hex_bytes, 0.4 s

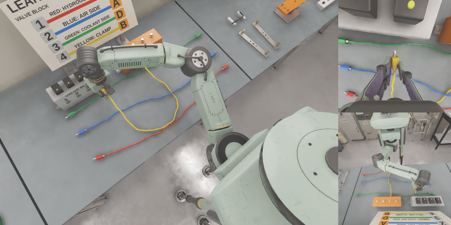R -217 822 374, 0 100 0, 70 0 71, 17. Base. Camera 902, 7 94 33, 100 -7 0

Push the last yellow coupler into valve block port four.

8A98388CA7FC7FE98DFFF800800800
